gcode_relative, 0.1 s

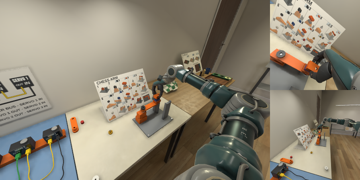R 431 -594 943, -10 8 -99, 98 -17 -11, 25, tips 15 25 124, 24 65 125, 6 66 125, -10 42 56, -22 41 51. Base. Head -44 33. Camera 116 -69 1369, 60 -58 -54, -70 -72 0

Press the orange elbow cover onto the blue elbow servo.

G91 G1 X0.0 Y0.1 Z-2.4 A0.0 B0.0 C0.0 S10.8
